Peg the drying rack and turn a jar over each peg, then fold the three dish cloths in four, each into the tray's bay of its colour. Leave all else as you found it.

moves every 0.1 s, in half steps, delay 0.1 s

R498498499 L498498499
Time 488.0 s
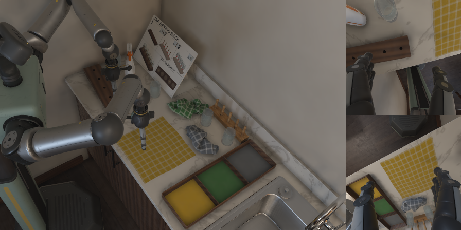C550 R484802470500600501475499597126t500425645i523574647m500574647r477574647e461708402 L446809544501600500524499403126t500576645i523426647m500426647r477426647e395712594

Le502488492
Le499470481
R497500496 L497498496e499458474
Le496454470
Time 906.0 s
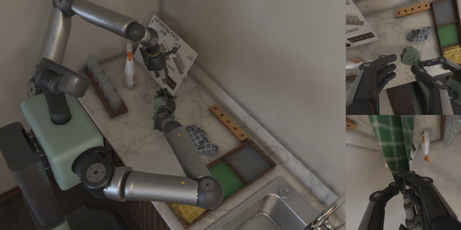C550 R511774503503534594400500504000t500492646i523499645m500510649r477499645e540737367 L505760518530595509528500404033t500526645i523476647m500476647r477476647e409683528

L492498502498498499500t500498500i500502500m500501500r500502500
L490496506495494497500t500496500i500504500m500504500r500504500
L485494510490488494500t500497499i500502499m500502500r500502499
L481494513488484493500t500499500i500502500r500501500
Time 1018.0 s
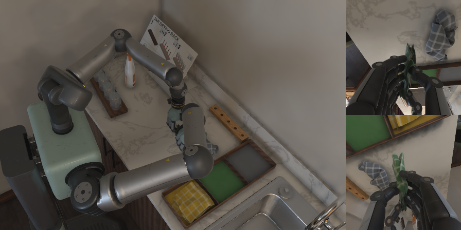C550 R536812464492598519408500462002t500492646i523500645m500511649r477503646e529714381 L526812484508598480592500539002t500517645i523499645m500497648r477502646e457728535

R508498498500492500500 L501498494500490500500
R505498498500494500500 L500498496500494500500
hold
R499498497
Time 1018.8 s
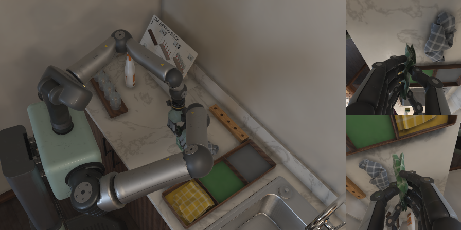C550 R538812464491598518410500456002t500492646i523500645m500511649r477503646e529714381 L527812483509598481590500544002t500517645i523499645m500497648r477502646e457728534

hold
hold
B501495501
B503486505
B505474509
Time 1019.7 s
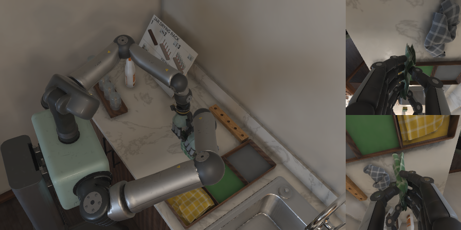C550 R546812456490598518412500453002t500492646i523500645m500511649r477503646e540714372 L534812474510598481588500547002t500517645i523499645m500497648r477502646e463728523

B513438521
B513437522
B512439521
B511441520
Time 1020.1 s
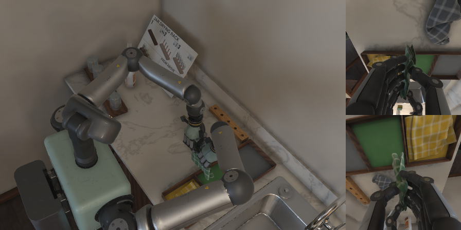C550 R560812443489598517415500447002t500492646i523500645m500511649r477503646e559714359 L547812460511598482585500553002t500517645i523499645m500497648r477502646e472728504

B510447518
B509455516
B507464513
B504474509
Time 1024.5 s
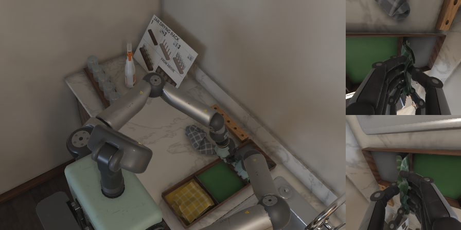C550 R604831445518589541426540446002t500492646i523500645m500511649r477503646e586731349 L587829461541591510574460554002t500517645i523499645m500497648r477502646e493736480

R463518472 L461520476504500497500
R463520472504500497500 L460522473502500497500
R465520473 L460522473502500497500
R463520472502500497500 L460522473502500497500
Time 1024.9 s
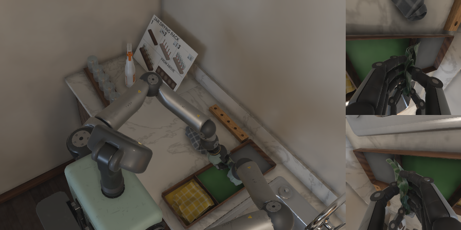C550 R596835440521588543427543447002t500492646i523500645m500511649r477503646e588732345 L579834455543589512573457553002t500517645i523499645m500497648r477502646e490738483

R463520472502500497500 L462520474502500497500
R467518477502500497500 L466518479
R471514479 L468516480501500498500
R476510482501500498500 L473514483501500498500
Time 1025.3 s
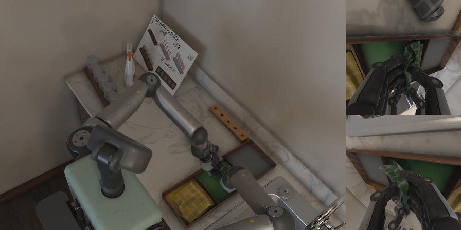C550 R589840434523587544428546448002t500492646i523500645m500511649r477503646e589734342 L572838450545588514572455552002t500517645i523499645m500497648r477502646e489741484

R480510486 L477512487501500498500e504500497
R485508489503500499500e505520491 L483508490e503498499
R489504491e507522488 L489502491e503504499
Re504514493 L491502495
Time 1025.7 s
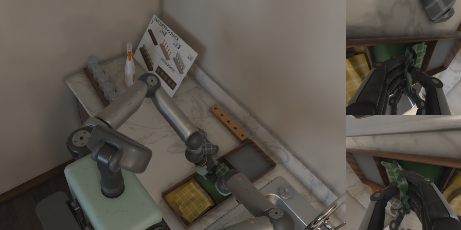C550 R585842431524586545428547448002t500492646i523500645m500511649r477504647e590736341 L567841447547587514572453552002t500517645i523499645m500497648r477502646e489741484

hold
hold
hold
R497498496t500509496i500501500m500490496r500498499 Lt500494498i500499500m500504497r500499500
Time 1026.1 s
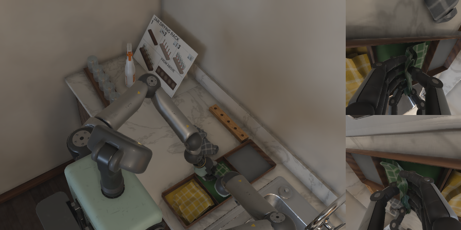C550 R584843431524586546428547448002t500492646i523500645m500511649r477504647e590738340 L567842446547587514572453552002t500517645i523499645m500497648r477502646e489742484

R496498495t500499498i500509501m500498497r500506500 L497500498t500499499i500491501m500495498r500490501
R495498497t500488498i500518501m500507497r500515500 L495500497t500505500i500484501m500488499r500480501
R495498497t500485499i500518501m500510498r500517500 Lt500508500i500484501m500483499r500483500
R492498498t500484499i500515501m500511499r500514500 L497498498t500508501i500486501m500483500r500485501
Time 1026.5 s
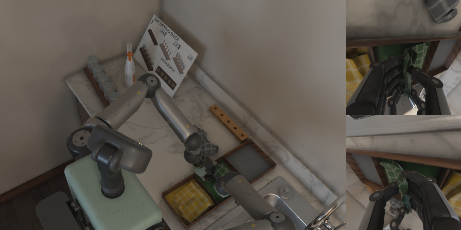C550 R584843431524586545428547449004t500490645i523507646m500512647r477509647e590738340 L566842446546587514572454552006t500516644i523492646m500493647r477495646e489742485

Rt500491500m500507500 L497500496m500489500r500490501
R494498499m500503500r500503500 L496500495t500502500m500495500
R492498498t500499500 L495500497r500496500
R491498495 L493498496
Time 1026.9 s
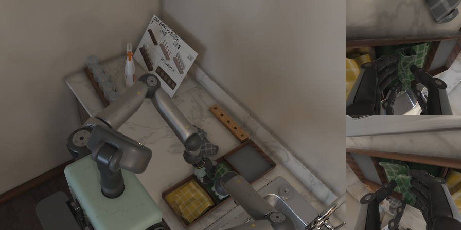C550 R583843430524586546428547448028t500476645i523521647m500522646r477522647e590738340 L566842446546587514572454552028t500524645i523478647m500478647r477480647e489742485

R490496494 L492496493
R487494490 L489492491
R484492488 L485488489
R482492487 L484488488
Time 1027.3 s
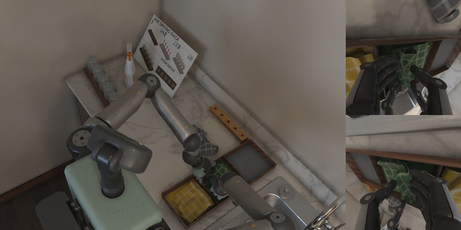C550 R581842429524586546428547448028t500476645i523522647m500522646r477522647e590737340 L564842445546587514572454552028t500524645i523478647m500478647r477478647e489742485

R481490489 L484488488
R484488488 L485486489
R485488489498500499500 L487484490
R485486489 L486484492
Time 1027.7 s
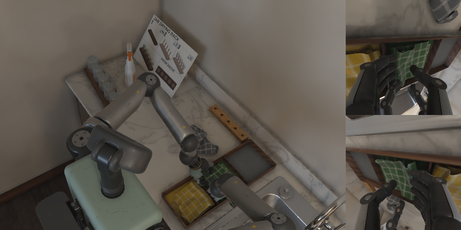C550 R577840427524586546428547449028t500476645i523522647m500522646r477522647e590736339 L561839443547587514572453552028t500524645i523478647m500478647r477478647e488740485

R485484489 L486484492
R487484490 L489484491
R488482493 L489482491
R491480492 L491480492502500501500
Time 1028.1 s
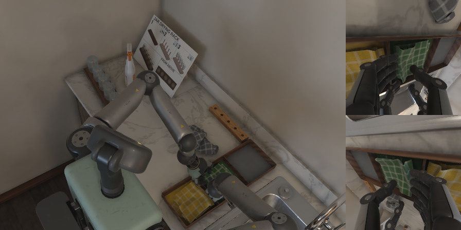C550 R574837425524586545428547448028t500476645i523522647m500522646r477522647e590733338 L559836441547587514572453552028t500524645i523478647m500478647r477478647e488737485

R492480493 L491480495
R491480495 L493480496
R491478495 L493480496
R493478496 L493478496
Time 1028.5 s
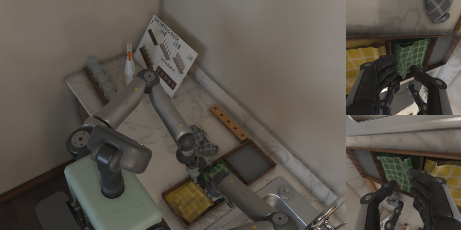C550 R573833424524586545428547448028t500476645i523522647m500522646r477522647e590731337 L557831440546587515572453552028t500524645i523478647m500478647r477478647e487735484

R494480494 L495478497
R494482494 L496482495
R495484497 L496486495
R497488498 L497488498
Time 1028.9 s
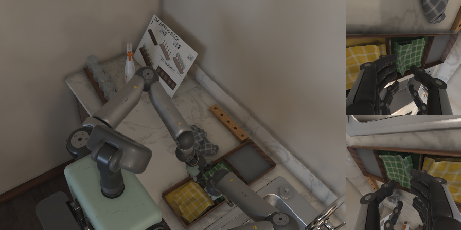C550 R572829423524586545428547448028t500476645i523522647m500522646r477522647e589729336 L556828439546587515572453552028t500524645i523478647m500478647r477478647e487733484

R497490498 L497490498
hold
hold
hold
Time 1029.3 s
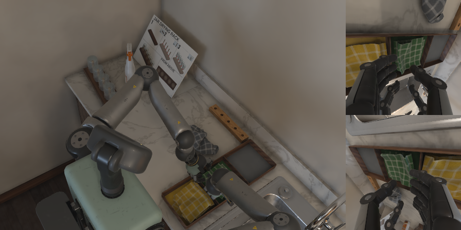C550 R572827423524586545428547448028t500476645i523522647m500522646r477522647e589727335 L556826439546588515572453552028t500524645i523478647m500478647r477478647e487731484

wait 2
R496500500e498498508 L497500501
R495500502e498496508
L497498501
hold
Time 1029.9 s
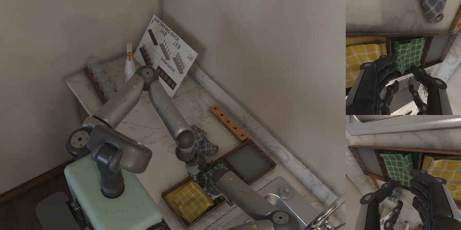C550 R571827423524586545428547448028t500476645i523522647m500522646r477522647e589727336 L556826439546588515572453552028t500524645i523478647m500478647r477478647e486731484

hold
R503500502499500502500 L503502502497500501500
R509502508497500505500 L509504508496500503500
R517508514493500508500 L515508513494500506500
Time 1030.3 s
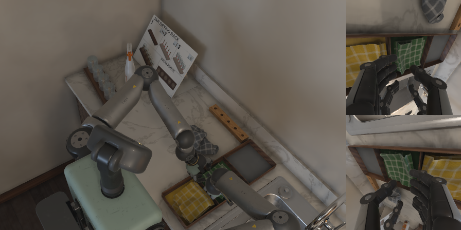C550 R572828423523587544428546448028t500476645i523522647m500522646r477522647e589727336 L557827440546588514572454552028t500524645i523478647m500478647r477478647e486732485

R521510516492500509500 L521512516492500509500
R522512517491500511500 L522514517490500510500e498508503
R522512517490500510500 L522512517491502508500
R521510516491500508500 L522510517492502509500
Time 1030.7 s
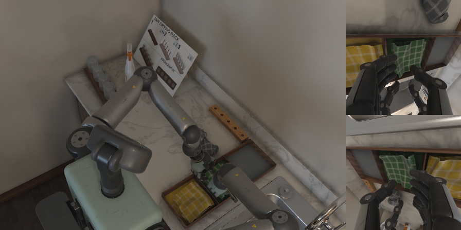C550 R576830427517590540425538446028t500476645i523522647m500522646r477522647e589729338 L561829443540591509575462554028t500524645i523478647m500478647r477478647e485734486

R521510516492500509500 L522512517491500508500
R522510517492502509500 L522512517491500508500
R522512517491502511500 L521512519492500509500
R521512519491500511500 L522512517492500509500
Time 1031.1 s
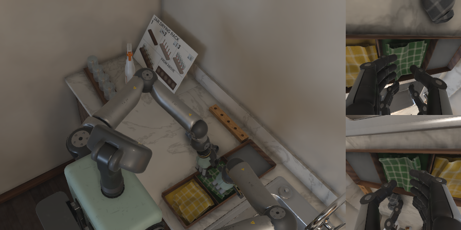C550 R581833430510594533422528444028t500476645i523522647m500522646r477522647e588731342 L566832447534594502577471556028t500524645i523478647m500478647r477478647e486736486

R522512517492500509500 L522512517490500510500
R514516512492500509500 L518516513490500510500
R506524506491500511500 L515520511491500511500
R498528499492500509500 L504524505492500509500
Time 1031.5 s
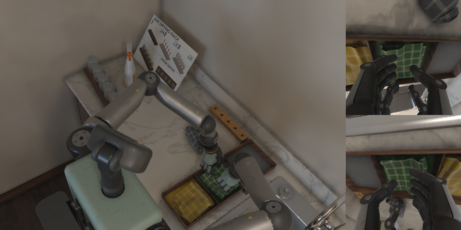C550 R586837434502596527420518442028t500476645i523522647m500522646r477522647e587734347 L571836451526596495579481558028t500524645i523478647m500478647r477478647e489739484

R494526494493500508500 L495528497493500508500
R487526490494500506500 L490530494496500507500
R484524488e498514512 L489528491497500505500
R486520488499500502500e500510504 L487524490
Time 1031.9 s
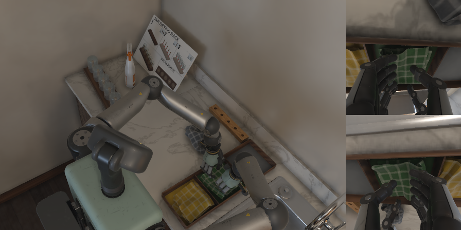C550 R584843433496598522419509441028t500476645i523522647m500522646r477522647e587738351 L571842451520598490580490558028t500524645i523478647m500478647r477478647e492743482

R487516490e500512504 L489518491
R489512491 L491512492
R492506493 L491508495
R496502495 L495504497
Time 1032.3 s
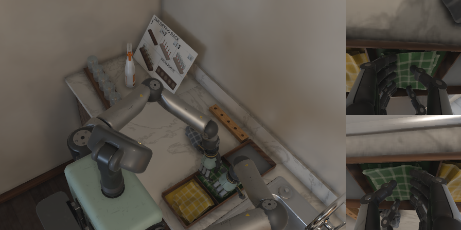C550 R582847432495598521419508441028t500476645i523522647m500522646r477522647e587739351 L569847449519598489581491558028t500524645i523478647m500478647r477478647e492746482

hold
R498492499 L498492499
R497484498 L497484498
R495474497501500498500 L495474497
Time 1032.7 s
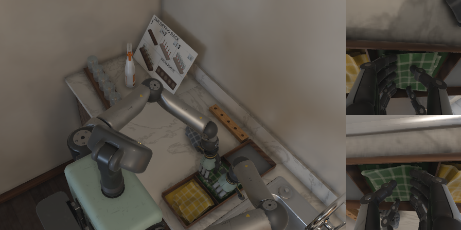C550 R582847431495598521419508441028t500476645i523522647m500522646r477522647e587739350 L569847449519598489581491558028t500524645i523478647m500478647r477478647e492746483

R494468494 L493466496501500498500
R492460493502500497500 L492458493502500497500
R491452492503500495500 L491452495503500495500e488470505
R491450492504500493500 L490452494503500495500
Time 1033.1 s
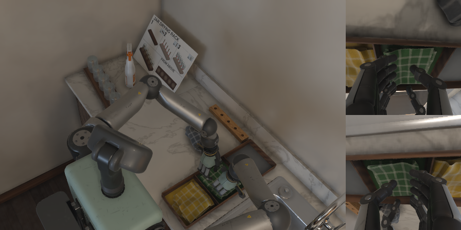C550 R581840430496597522420510441028t500476645i523522647m500522646r477522647e588735348 L568840449520597490580489558028t500524645i523478647m500478647r477478647e490742484

R491450492506500494500 L491452492503500495500
R490458494 L492458493505500496500
R492466493502500497500 L492464493
R493474496502500497500 L493472496502500497500
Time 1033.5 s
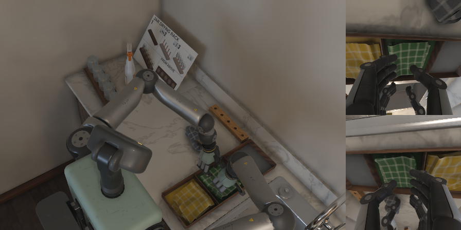C550 R579830429500597525420515442028t500476645i523522647m500522646r477522647e588730343 L566830447524597493580484558028t500524645i523478647m500478647r477478647e487736485

R495482497e496484500 L495482497
R497490498e496490503 L497490498
R498494499501500498500
hold
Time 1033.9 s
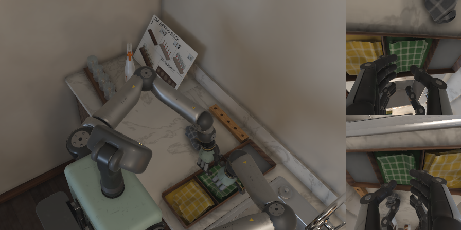C550 R578826429502596526420517442028t500476645i523522647m500522646r477522647e587726342 L565826447525597494580483558028t500524645i523478647m500478647r477478647e485734485

hold
B500501500
B500506500
B499516500
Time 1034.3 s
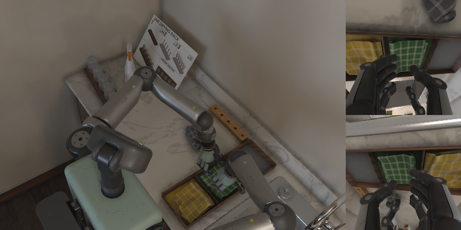C550 R578826429502596527420518442028t500476645i523522647m500522646r477522647e587726342 L565826447525597494580483558028t500524645i523478647m500478647r477478647e485734486

B499527500
R492498507498500499500 L492498507 B499538500
B499547501
B498555501
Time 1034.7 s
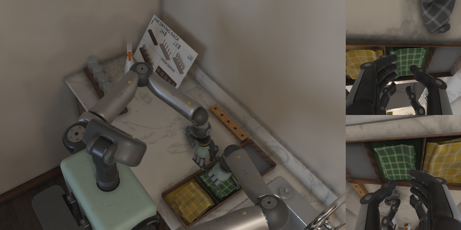C550 R572826437502596527420518442028t500476645i523522647m500522646r477522647e580726351 L559826455525597494580483558028t500524645i523478647m500478647r477478647e478734494

B498561500
B498564500
B498564500
B498565500
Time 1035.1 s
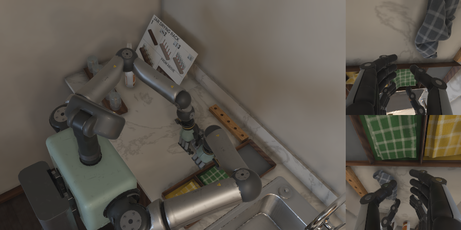C550 R556826458502596526420517442028t500476645i523522647m500522646r477522647e565726371 L543826476525597494580483558028t500524645i523478647m500478647r477478647e463734514

B498562500
B498558501
B499551501
B499543500
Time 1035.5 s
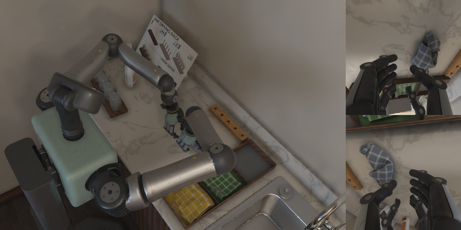C550 R537826482502597526420517442028t500476645i523522647m500522646r477522647e544726398 L524826501525596494579483558028t500524645i523478647m500478647r477478647e442734541

B499533500
B499522500
B500511500
hold
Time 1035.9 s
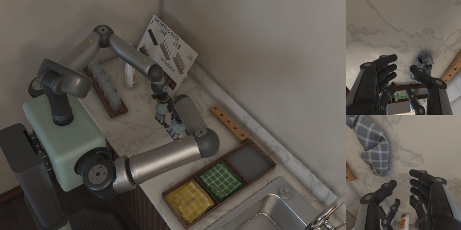C550 R529826493502597526420517442028t500476645i523522647m500522646r477522647e539726405 L516826511526596493580483558028t500524645i523478647m500478647r477478647e437734548

hold
hold
hold
hold
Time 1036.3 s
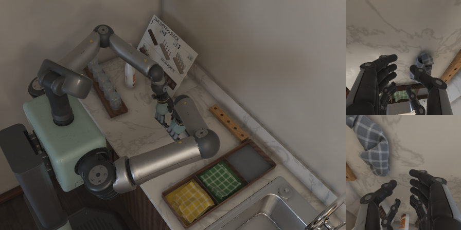C550 R530826492502596526420517442028t500476645i523522647m500522646r477522647e538726406 L517826510525597494580483558028t500524645i523478647m500478647r477478647e436734549

hold
hold
hold
R500498496 Li500501500r500501500
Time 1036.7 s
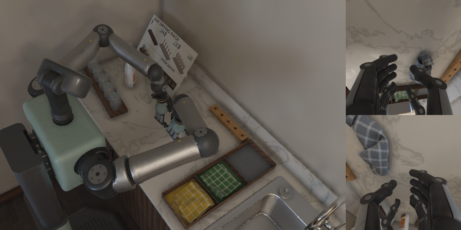C550 R529826493502596526420517442028t500476645i523522647m500522646r477522647e538726406 L516826511525597494579483558028t500524645i523478647m500478647r477478647e436734549

R499496490 L502502501497498498500
R499492481 L504504505490494497500t500496499i500503499m500502499r500503499
R503488470503500499500 L507508508482490495500t500499500i500501500m500501500r500502500
R505486462504500500500 L509510508479488493500t500499500i500501500r500501500
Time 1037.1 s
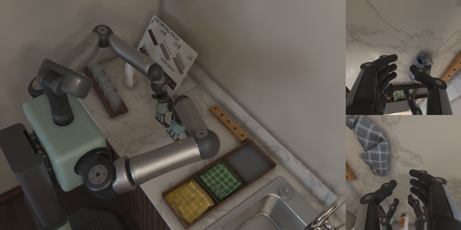C550 R530826490502596526420518442028t500476645i523522647m500522646r477522647e538726404 L517827511527596491578484560028t500523645i523479647m500478646r477479647e435735550

R504486456 L511512509477488492500t500497499i500502500m500502500r500502500
R505486455503500499500 L511512509476488493500t500501500i500501500m500499500r500501500
R506486457503500499500 L511512509476488493500t500497500i500502500m500501500r500502500
R506484457503500499500 L511510509479488493500t500500501i500499500r500499500
